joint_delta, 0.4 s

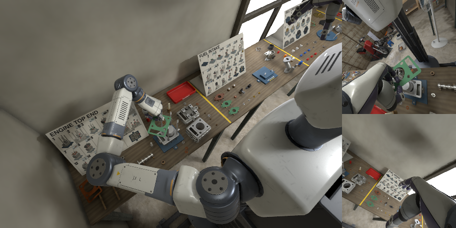R joints 51 121 4 122 126 -89 29, 275 -359 621, 0 0 -100, 100 0 0, 96, tips 15 -12 123, 21 106 124, 4 106 125, -13 107 122, -28 104 102. L joints 64 40 -61 90 109 -104 -92, 469 174 260, 0 -2 -100, 80 60 -1, 1, tips 17 -34 106, 18 -57 108, 7 -43 68, -10 -41 60, -22 -40 54. Torso joints 830. Base. Camera 87 344 950, 44 -31 -84, -58 -82 0

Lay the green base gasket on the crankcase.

R503499497501499500501500 L593415365440536480360499t500499499i500503498m500500500r500499500l500500500 T501 B500500500
